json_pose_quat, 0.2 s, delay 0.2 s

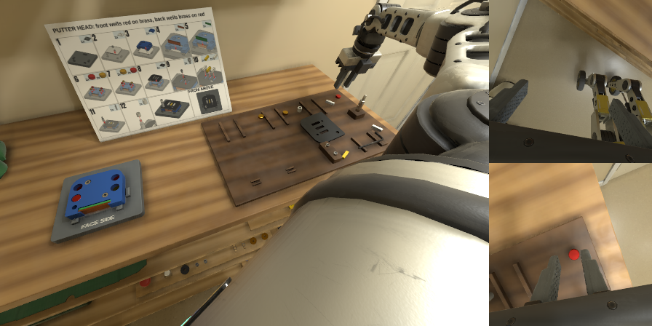R 331 -750 63, 20 -11 -97, -52 -86 -1, 28. L 310 342 224, 0 0 -100, -7 -100 0, 110. Base. Head -44 51. Camera 95 -53 430, 46 -43 -78, -69 -72 0
{"right": {"position": [0.331, -0.750, 0.063], "rotation": [0.027, 0.957, -0.267, 0.110], "gripper": 0.028}, "left": {"position": [0.310, 0.342, 0.224], "rotation": [0.001, -0.999, 0.034, 0.001], "gripper": 0.110}, "base": [0.000, 0.000, 0.000], "head": [-0.762, 0.890]}

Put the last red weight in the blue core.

{"right": {"position": [0.329, -0.757, 0.054], "rotation": [0.030, 0.956, -0.269, 0.113]}, "left": {"position": [0.310, 0.341, 0.224]}, "head": [-0.759, 0.889]}
